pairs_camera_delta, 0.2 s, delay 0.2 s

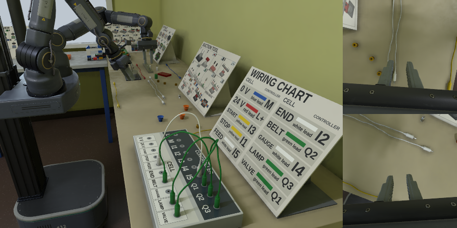R -202 -180 1233, 43 71 56, 66 18 -73, 26. L -133 -306 1461, 8 98 19, -96 12 -24, 26. Base. Camera 1267, 0 -91 -42

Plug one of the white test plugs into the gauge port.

R: position x=+26 y=+14 z=+2 rotation rx=-13.3 ry=-10.0 rz=+0.9 | L: position x=-21 y=-27 z=+54 rotation rx=+11.0 ry=-1.4 rz=+3.1 | base forward=+0 left=+0 turn_left=+0.0
